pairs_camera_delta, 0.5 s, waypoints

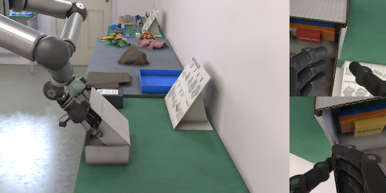R -174 135 1420, 68 68 26, 2 -38 93, 0, tips 0 -11 144, 23 0 145, 0 4 145, -23 5 146. L -224 41 1633, 64 71 28, -8 -30 95, 34, tips 0 27 145, 23 -25 146, 0 -25 147, -23 -25 146. Base. Camera 758, 4 -94 -35

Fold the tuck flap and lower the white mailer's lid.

R: position x=+2 y=+4 z=-1 rotation rx=+0.0 ry=+0.3 rz=+0.9 thumb thumb_x=+0 thumb_y=+22 thumb_z=-12 index index_x=+0 index_y=-8 index_z=-4 middle middle_x=+0 middle_y=-9 middle_z=-5 ring ring_x=+0 ring_y=-18 ring_z=-8 | L: position x=-11 y=-18 z=+19 rotation rx=-13.7 ry=-1.7 rz=+9.4 grip=+1 thumb thumb_x=+0 thumb_y=+0 thumb_z=+0 index index_x=+0 index_y=+0 index_z=+0 middle middle_x=+0 middle_y=+0 middle_z=+0 ring ring_x=+0 ring_y=+0 ring_z=+0 | base forward=+1 left=+0 turn_left=+0.0
